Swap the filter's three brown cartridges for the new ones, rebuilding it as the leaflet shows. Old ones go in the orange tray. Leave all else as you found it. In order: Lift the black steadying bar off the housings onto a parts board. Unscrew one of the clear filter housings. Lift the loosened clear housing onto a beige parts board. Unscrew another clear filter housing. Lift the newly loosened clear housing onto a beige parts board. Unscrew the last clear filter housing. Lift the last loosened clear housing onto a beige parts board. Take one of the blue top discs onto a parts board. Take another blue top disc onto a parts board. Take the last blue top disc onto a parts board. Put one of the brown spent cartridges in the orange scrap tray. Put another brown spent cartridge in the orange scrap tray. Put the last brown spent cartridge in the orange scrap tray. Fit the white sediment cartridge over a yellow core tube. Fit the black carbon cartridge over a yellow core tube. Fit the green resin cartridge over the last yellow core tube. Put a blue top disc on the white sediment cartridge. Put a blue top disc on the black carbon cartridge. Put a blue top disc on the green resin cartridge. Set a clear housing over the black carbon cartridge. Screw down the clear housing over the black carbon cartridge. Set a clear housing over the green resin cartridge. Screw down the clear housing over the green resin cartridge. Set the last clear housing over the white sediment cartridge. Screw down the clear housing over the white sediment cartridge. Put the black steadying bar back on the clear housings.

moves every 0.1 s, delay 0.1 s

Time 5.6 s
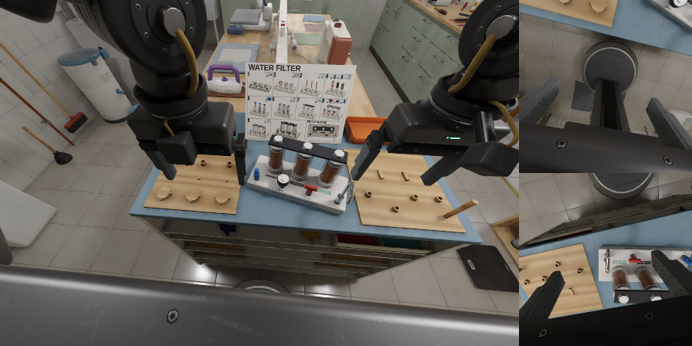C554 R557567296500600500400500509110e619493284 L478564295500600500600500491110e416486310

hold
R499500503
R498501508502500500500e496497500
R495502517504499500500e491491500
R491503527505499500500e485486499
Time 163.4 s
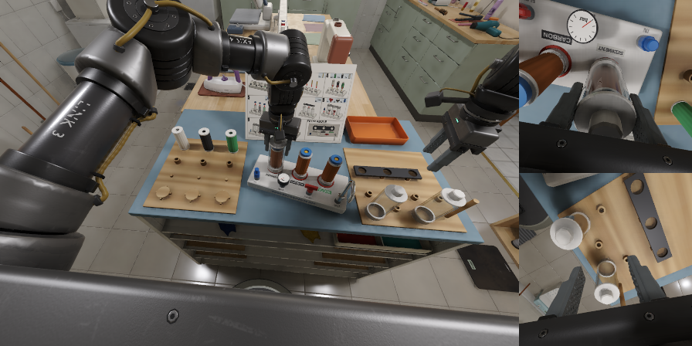C554 R608591326500600500535500594055e637508274 L515614357500600500403500525056e462527331

L500499502500448500500e500498499
L499499502500448500500e500498500
L499499502500448500500e500499500
L499499502500448500500e499501500
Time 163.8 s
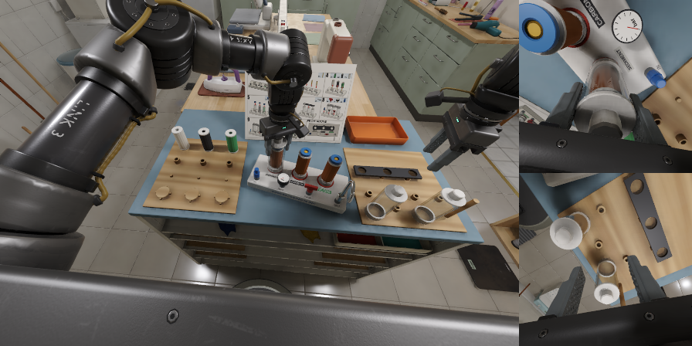C554 R608591326500600500535500594055e637508274 L515614357500600500410500455056e462526330

L498499502500448500500e499501500
L498499501500447500500e500499500
L498499501500448500500e499499500
L498499501500448500500e500498500
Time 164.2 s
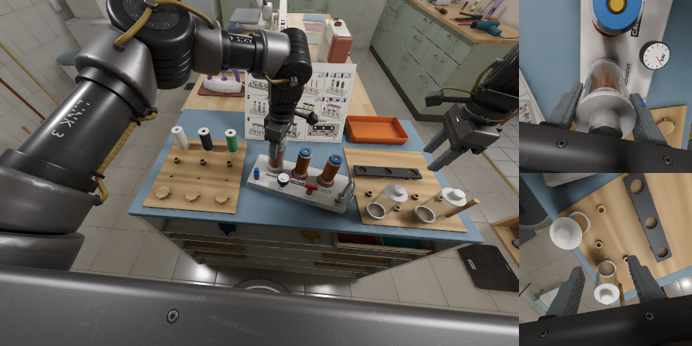C554 R608591326500600500535500594055e637508274 L515614357500600500462500408056e462526330

L498499501500448500500e500499500
L498499501500447500500e499499500
L498499500500450500500e499501500
L498499500500454500500e499499500
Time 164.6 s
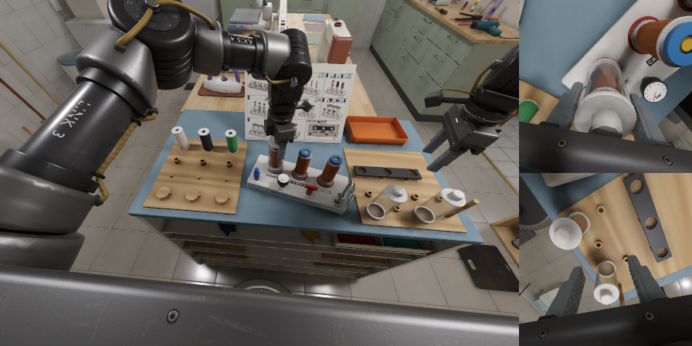C554 R608591326500600500535500594055e637508274 L515614357500600500532500405056e462526330

L498499500500461500500e499501501
L498499500500470500500e499501501
L498499499500480500500e499500500
Le499498499
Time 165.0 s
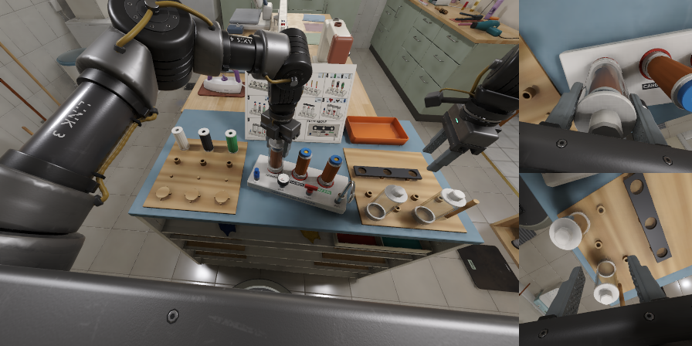C554 R608591326500600500535500594055e637508274 L515614357500600500576500436056e462527330

hold
L498499499500500500500
hold
L499499499
hold
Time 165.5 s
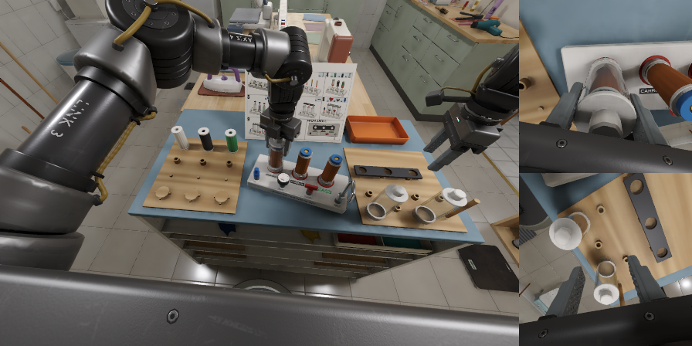C554 R608590326500600500535500594055e637508274 L515613357500600500582500443056e462526330

hold
hold
L499499499500500500514
L499499499500500500512
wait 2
L500500500500501500500
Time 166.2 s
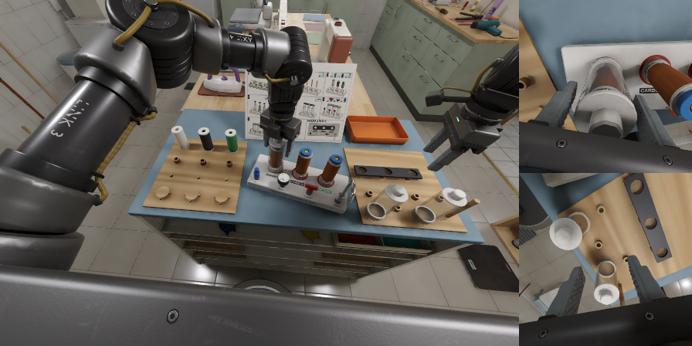C554 R608590326500600500535500594055e637508274 L515613357500600500582500443068e462526330

L500500500500508500500
L500500500500516500500
L499500500500528500500
L499500500500538500500
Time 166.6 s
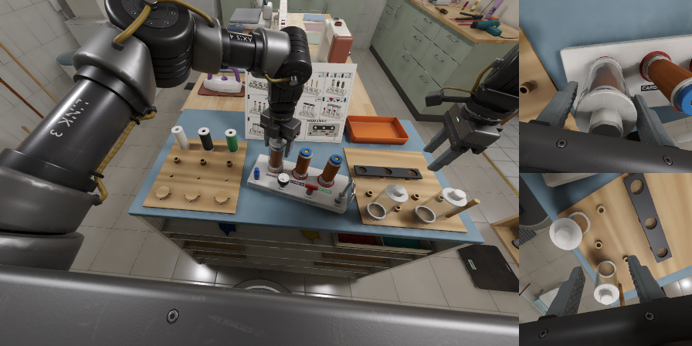C554 R608590326500600500535500594055e637508274 L515613357500600500576500435068e462525330

L499499500500546500500
L500500500500552500500e504486494
L500500500500555500500e505484493
L500499499500556500500e506485493
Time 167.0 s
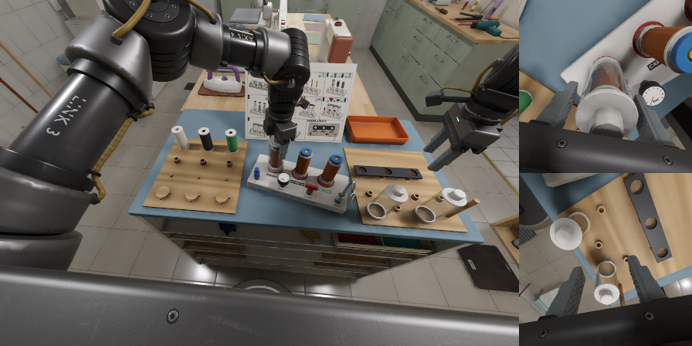C554 R608590326500600500535500594055e637508274 L515613357500600500526500403068e463522328

L500499499500556500500e503491495
L500500500500555500500e501497498
L499500501500555500500e500499500
L499500501500555500500e499500501
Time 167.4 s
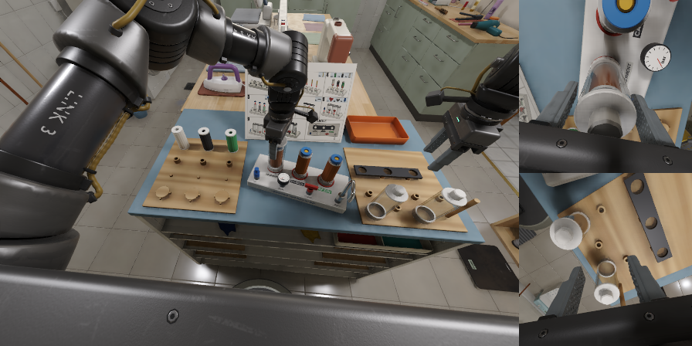C554 R608590326500600500535500594055e637508274 L515613357500600500451500413068e465518327

L500500500500556500500e499499500
L500500499500556500500e500499499
L500499499500556500500e499499499
L500500500500556500500e499501501
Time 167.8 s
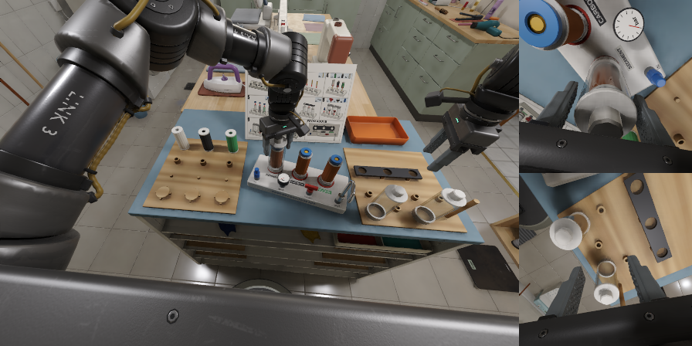C554 R608591326500600500535500594055e637508274 L515613357500600500405500470068e465518326

L500500501500556500500e500499500
L500500500500556500500e500499499
R500500500 L500500500500556500500e499500500
L500499500500556500500e498501500
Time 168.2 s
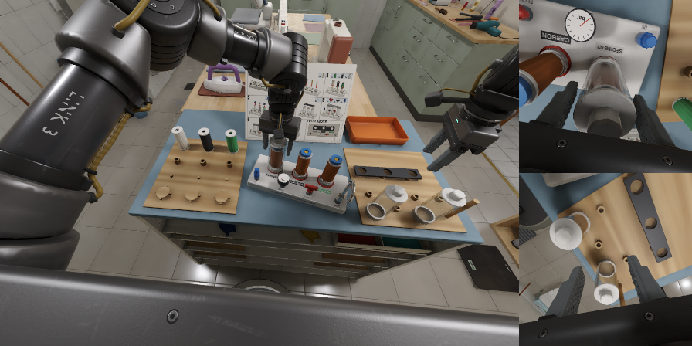C554 R608591326500600500535500594055e637508274 L515613357500600500411500546068e465518326

L499500500500555500500e499499500
L499500500500556500500e499499499
L500499500500555500500e500499500
L500500500500556500500e500500500
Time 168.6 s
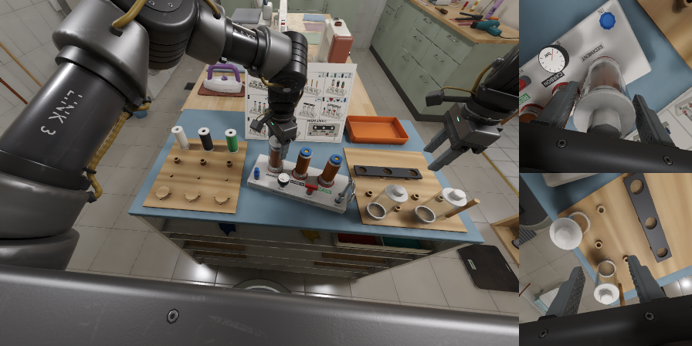C554 R608590326500600500535500594055e637508274 L515613357500600500467500594068e465517326

L500500500500556500500e500501500
L500500500500556500500e499502501
L500500499499553500500
L500500500500548500500
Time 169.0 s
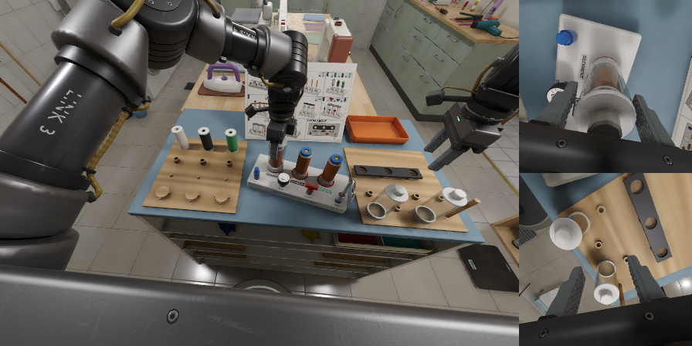C554 R608590326500600500535500594055e637508274 L515613357500600500542500591068e465517326

L499500500500539500500
L500499500500529500500
L500499499500516500500
L500500499500507500500
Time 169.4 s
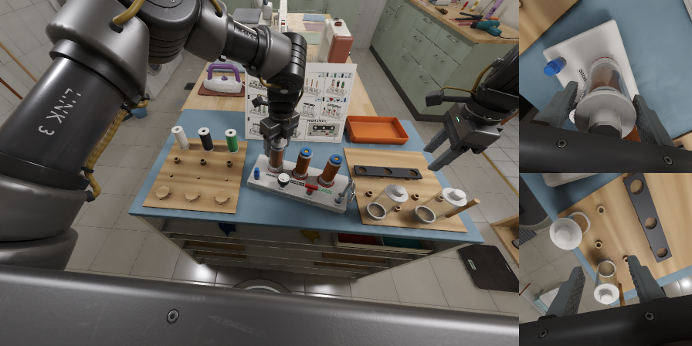C554 R608590326500600500535500594055e637508274 L515613357500600500584500555068e466515325

hold
hold
L500500500500499500460
L500500500500499500460
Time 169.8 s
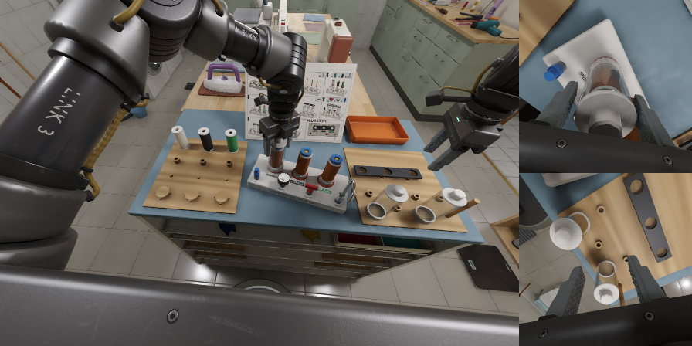C554 R608590326500600500535500594055e637508274 L515613357500600500587500549068e467514324

L500500500500500500460
hold
L500500500500500500490
L500500500500500500490
L500500500500499500490
L500500500500493500500
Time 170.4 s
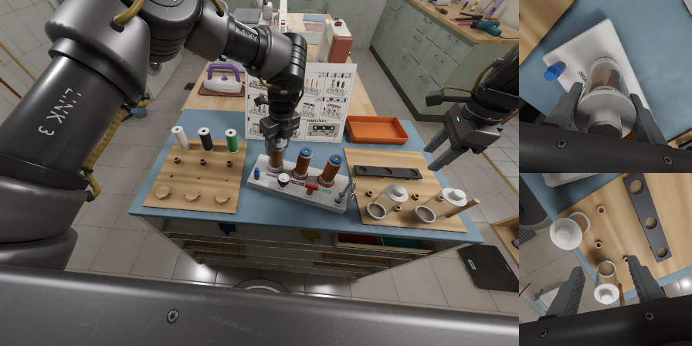C554 R608590326500600500535500594055e637508274 L515613357500600500587500549057e467515325

L500500500500484500500
L500500500500473500500
L500500500500463500500
L500500500500454500500
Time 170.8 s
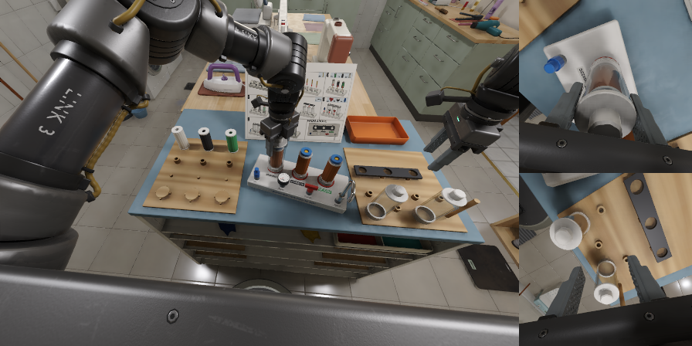C554 R608590326500600500535500594055e637508274 L515613357500600500575500566057e466516325

L500500500500448500500
L500500500500445500500
L500500500500444500500
L500500500500444500500
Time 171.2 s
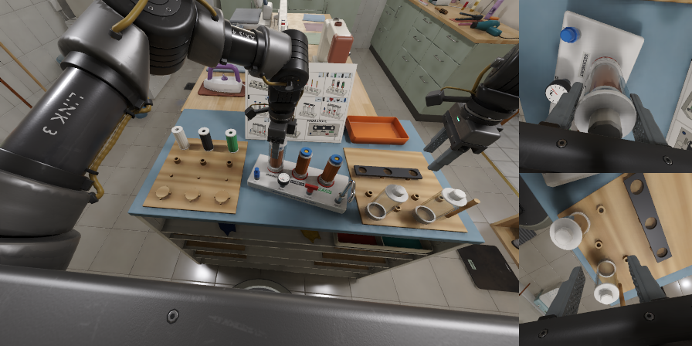C554 R608590326500600500535500594055e637508274 L515613357500600500517500599057e464520328

L500500501500444500500
L500500501500444500500e497510504
L500500501500444500500e498506502
L500500501500444500500e499501500
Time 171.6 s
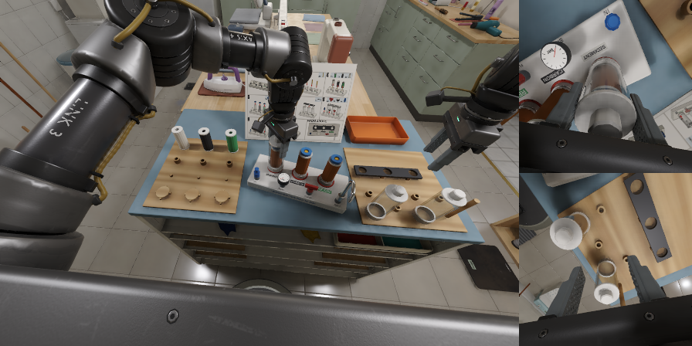C554 R608590326500600500535500594055e637508274 L515613357500600500444500583056e462525330

L500500501500444500500e499500500
L500500501500444500500e500499500
L500500501500444500500e500498499
L500500501500445500500e500499499
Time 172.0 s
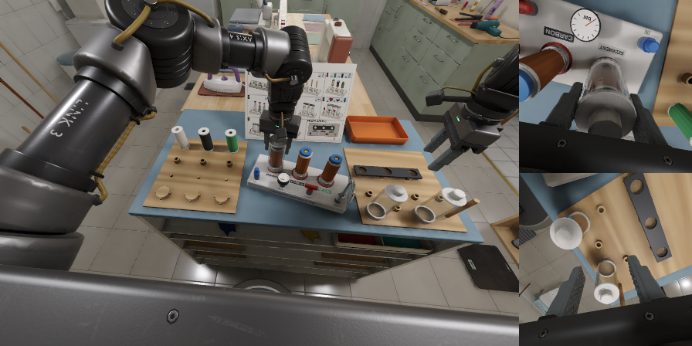C554 R608590327500600500535500594055e637508274 L515613357500600500402500520056e462526330

L499500501500444500500e500500500
L499500501500444500500e500499500
L499500501500444500500
L499500501500444500500e500500500
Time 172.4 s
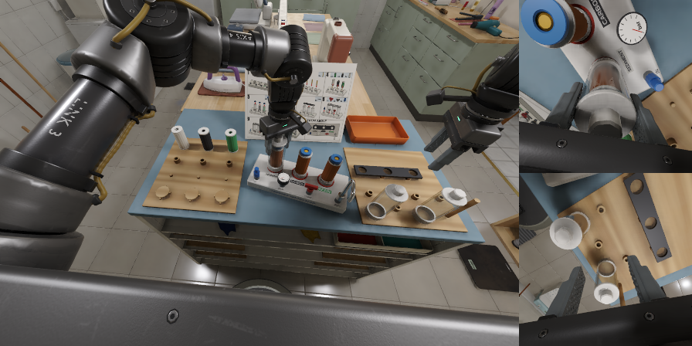C554 R608590326500600500535500594055e637507274 L515612357500600500416500446057e462525330

L499500501500444500500e501498500
L499500501500444500500e501498499
L499500501500444500500e500499500
L498500501500444500500e500501500
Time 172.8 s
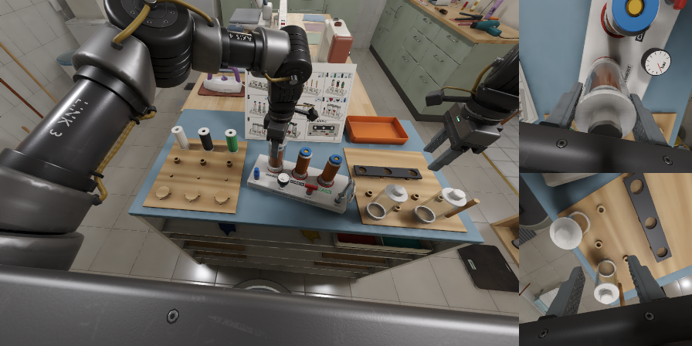C554 R608590326500600500535500594055e637508274 L515613357500600500476500403057e462526330

L498500500500445500500e500499500
L498500500500448500500e500501500
L499500500500453500500e501499500
L499500500500461500500e501500500
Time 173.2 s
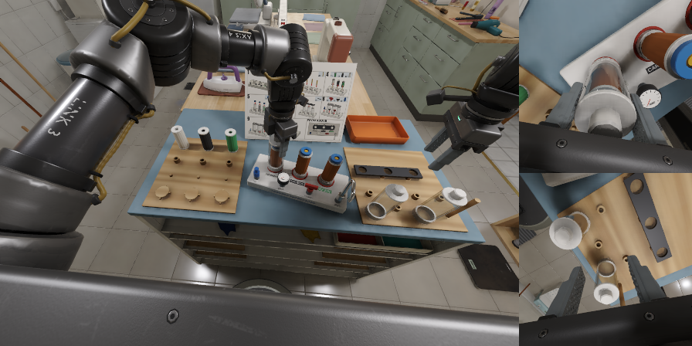C554 R608590326500600500535500594055e637507274 L515612357500600500549500413057e462525330

L499500500500470500500
L499500500500482500500
hold
hold
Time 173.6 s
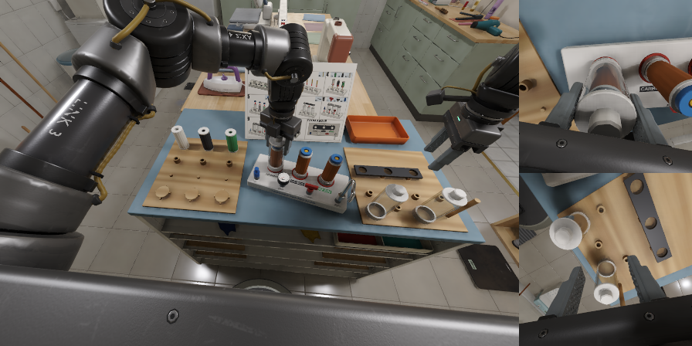C554 R608590326500600500535500594055e637507274 L515612357500600500581500441057e462526330

hold
L499500500500500500514
L499500500500500500512
hold
hold
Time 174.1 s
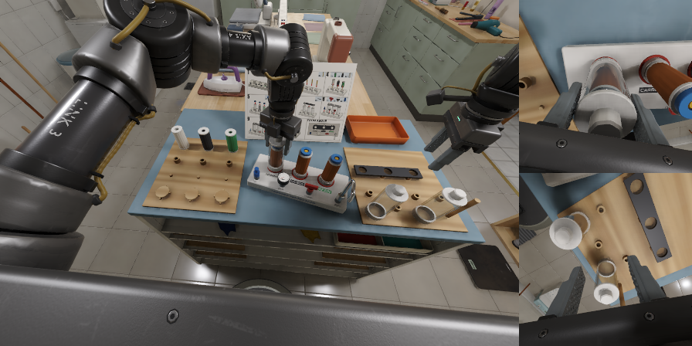C554 R608590326500600500535500594055e637507274 L515612357500600500582500443066e462526330

L500500499500504500500
L500500499500512500500
L500499500500522500500
L500499500500532500500
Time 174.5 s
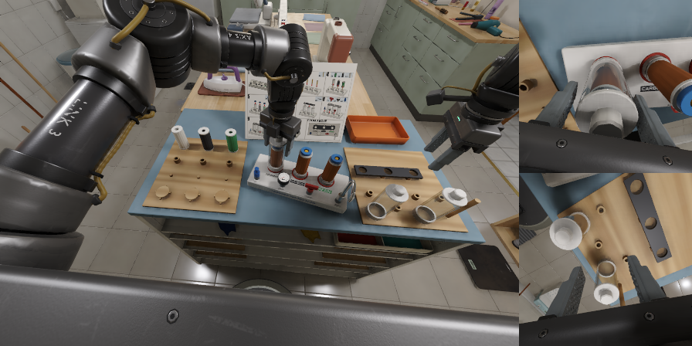C554 R608590326500600500535500594055e637507274 L515612357500600500578500437069e462526330

L500500500500542500500
L500500499500550500500e504487495
L500500500500554500500e505485494
L500499500500555500500e505485493
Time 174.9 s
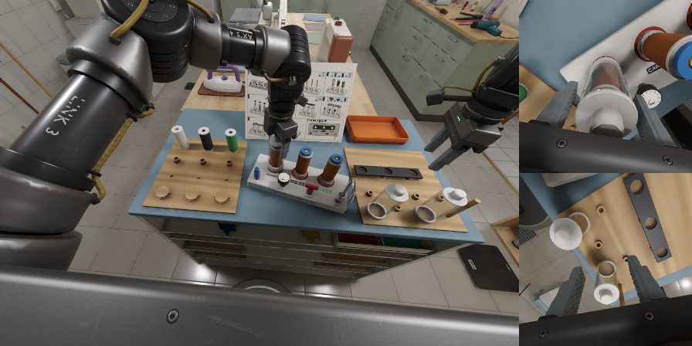C554 R608590326500600500535500594055e637507274 L515612357500600500535500406069e463522329

L499500499500556500500e505487494
L499499500500556500500e503490495
L499499500500556500500e502495498
L500500500500556500500e500499499
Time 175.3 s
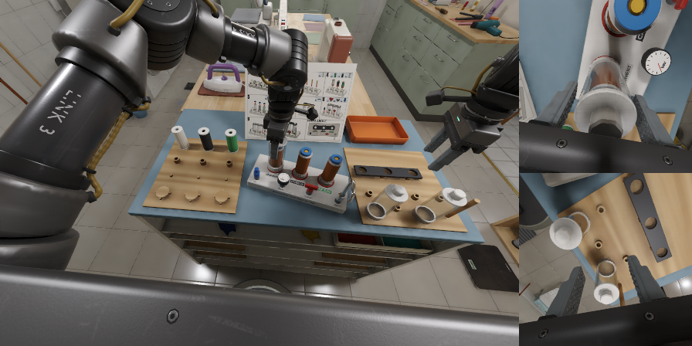C554 R608590326500600500535500594055e637508274 L515612357500600500460500408069e465517326

L500500500500555500500e500499500
L500500500500555500500e500499500
L500500500500556500500e500500500
L500501500500557500500e499502500
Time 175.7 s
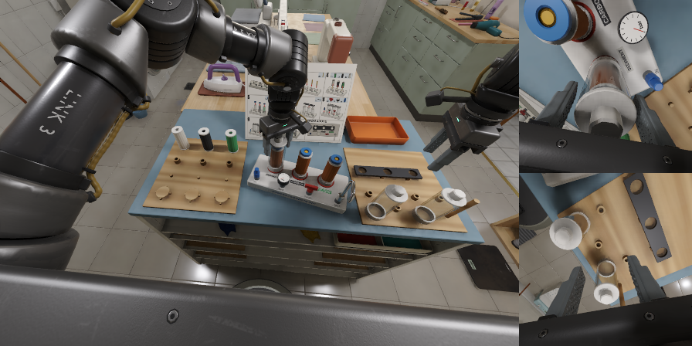C554 R608591326500600500535500594055e637508274 L515613357500600500408500461069e465517326

L500500500500556500500e498502501
L500500500500555500500e499499500
L500500500500556500500e500498499
L500500500500556500500e500499499
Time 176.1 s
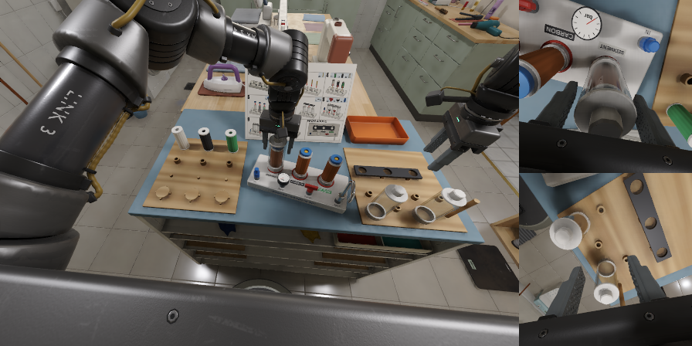C554 R608590326500600500535500594055e637508274 L515613357500600500407500537069e465518326

L500499500500556500500e499500500
L500499500500556500500e499500500
L499500500500556500500e498501501
L499500500500555500500e499499500
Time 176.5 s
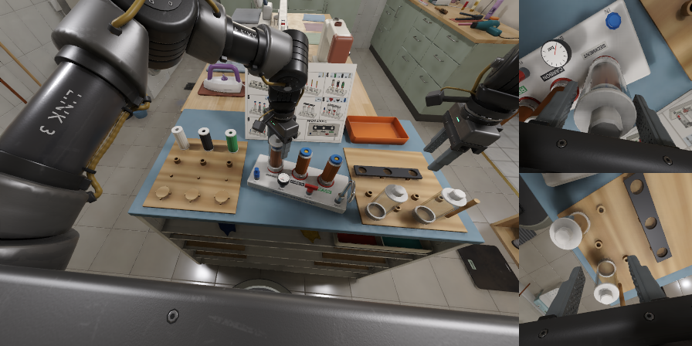C554 R608590326500600500535500594055e637508274 L515612357500600500459500591069e465517326

L500500500500555500500e500499499
L500500500500556500500e500500500
L500500499500555500500e499501501
L499500500500551500500e499500500
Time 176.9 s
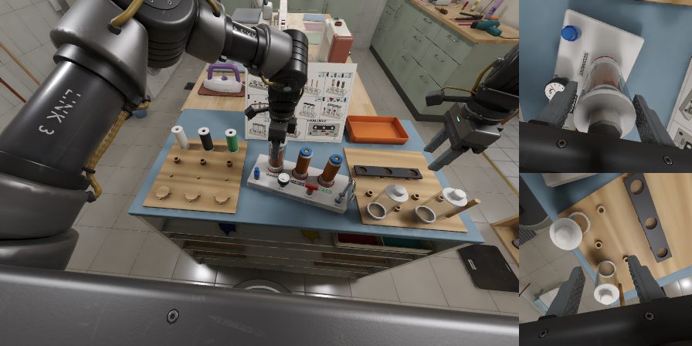C554 R608590326500600500535500594055e637508274 L515612357500600500533500594069e465517326

L499500500499543500500e502497498
L500500500500534500500
L500499500500523500500
L500500499500512500500
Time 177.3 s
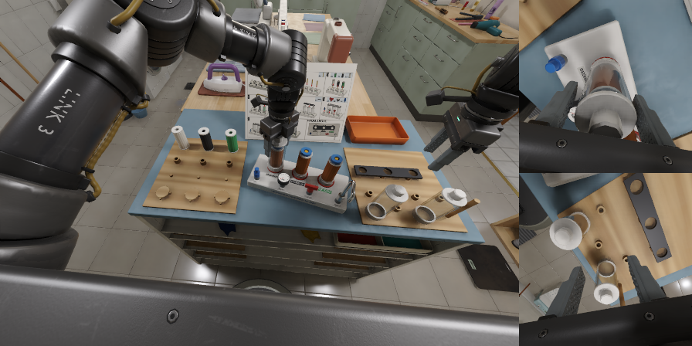C554 R608590326500600500535500594055e637508274 L515612357500600500581500558069e465516326

L500499500
hold
hold
L500500500500499500460
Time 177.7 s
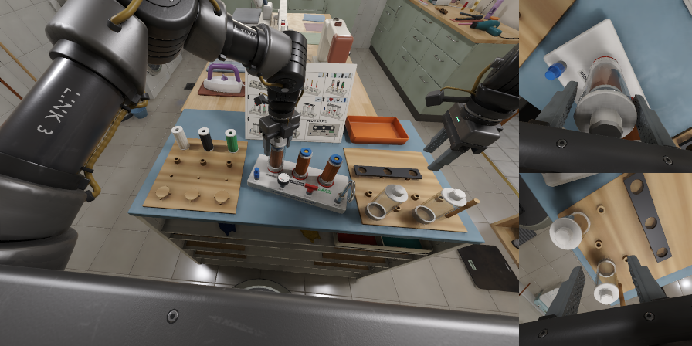C554 R608590326500600500535500594055e637508274 L515612357500600500587500549069e466515325

L500500500500499500460
L500500499500500500460
hold
L499500500500500500490
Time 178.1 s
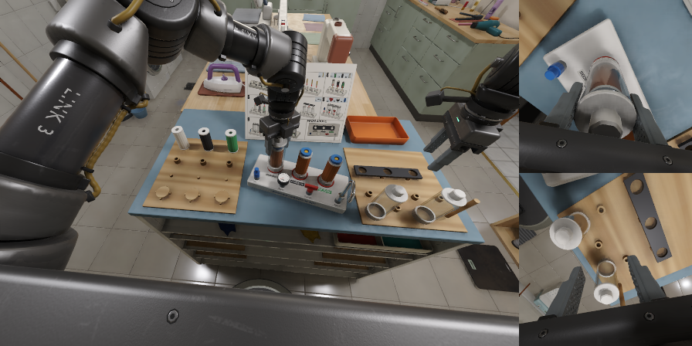C554 R608590326500600500535500594055e637508274 L515613357500600500587500549057e466515325

L499500500500500500490
L499500500500499500490
L499500500500493500500
L500500500500484500500
L500500500500473500500
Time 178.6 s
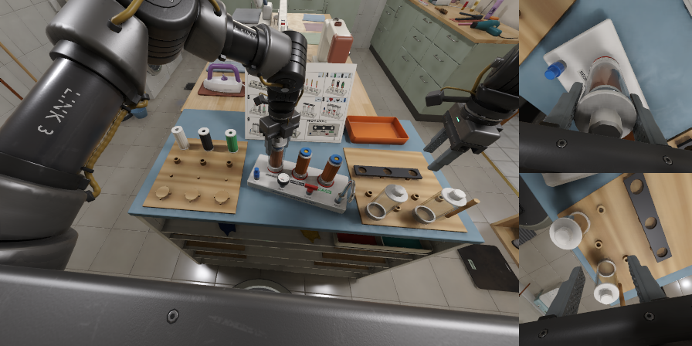C554 R608590326500600500535500594055e637508274 L515613357500600500585500552057e465515325

L500500500500463500500
L500500500500454500500
L500499500500447500500
L500499500500445500500
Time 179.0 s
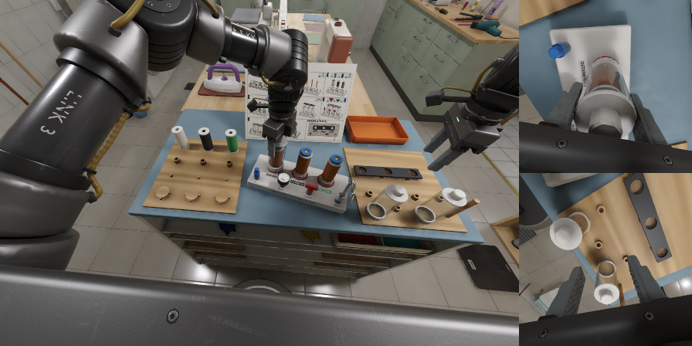C554 R608590326500600500535500594055e637508274 L515612357500600500552500585057e464519327

L500499500500444500500
L500499500500445500500
L500499500500445500500
L500499501500444500500e499505502
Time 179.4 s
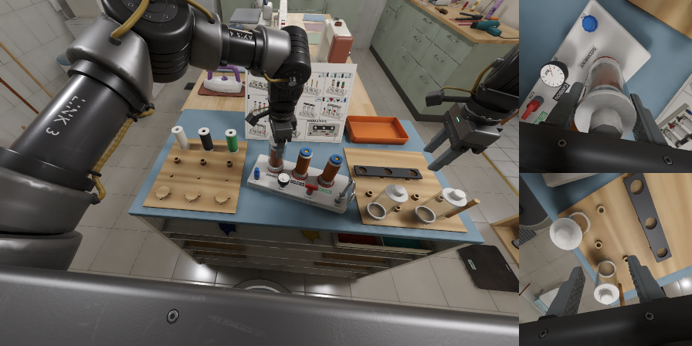C554 R608590326500600500535500594055e637508274 L515612357500600500479500598057e462524329

L500499501500443500500e501499499
L500500501500444500500e501499499
L500500501500445500500e500499500
L500500501500444500500e500500500
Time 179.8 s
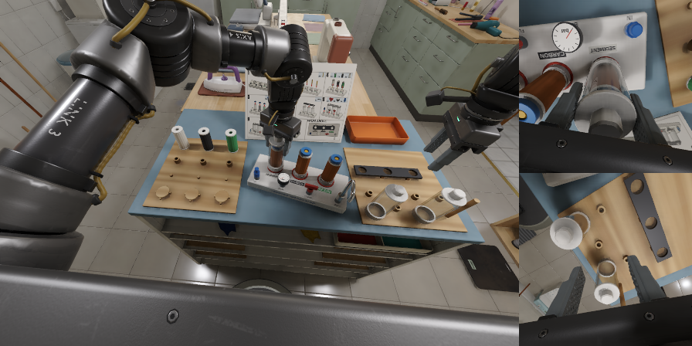C554 R608590326500600500535500594055e637508274 L515612357500600500417500556057e462525330

L500500501500444500500e500499500
L499500501500444500500e501498499
L499500502500444500500e500498499
L499500502500444500500e500500500
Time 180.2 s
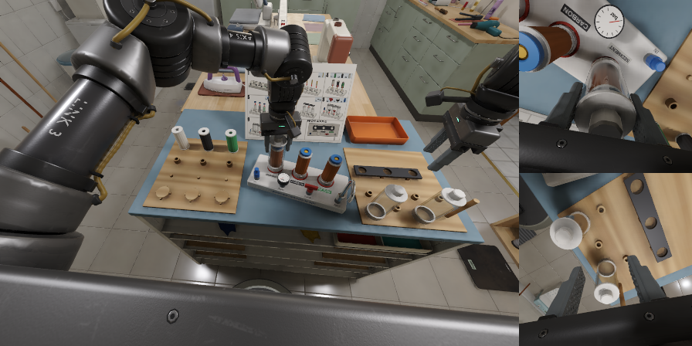C554 R608590326500600500535500594055e637508274 L515612357500600500402500482057e462525330

L499500501500444500500e500500500
L499500501500444500500e500501500
L499500501500444500500e500500500
L499500501500444500500e500500500
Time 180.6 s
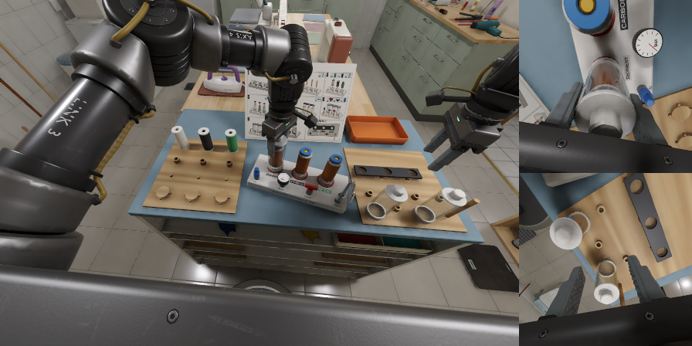C554 R608590326500600500535500594055e637508274 L515612357500600500441500419057e462525330

L499500501500444500500e500500500
L499500501500444500500e500499500
L499500501500444500500e500500500
L499500500500448500500e500499500
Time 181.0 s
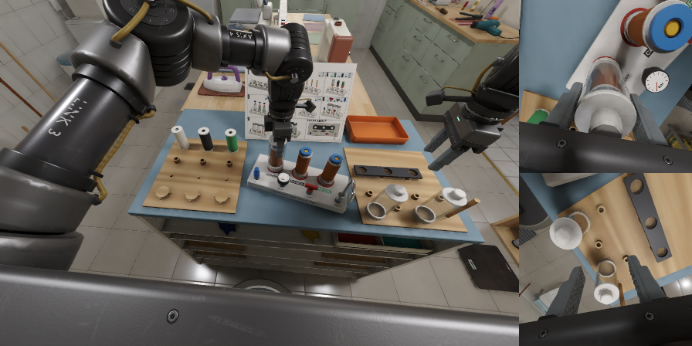C554 R608590326500600500535500594055e637508274 L515612357500600500515500401057e462525330

L499500500500452500500e499501500
L499500500500461500500e500499500
L499500500500471500500e500498499
L499500500500483500500
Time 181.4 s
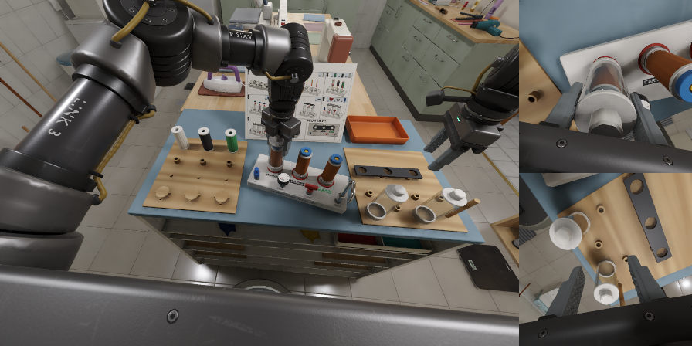C554 R608590326500600500535500594055e637508274 L515612357500600500572500431057e462525330

hold
hold
hold
L499500500500500500514
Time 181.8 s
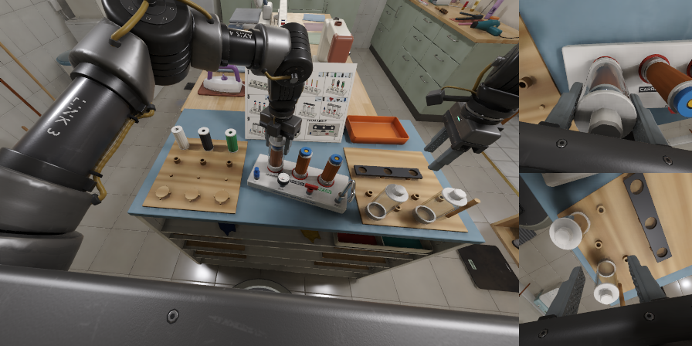C554 R608590326500600500535500594055e637507274 L515612357500600500582500442057e462524330

L499500500500500500511
hold
hold
L500500499500503500500
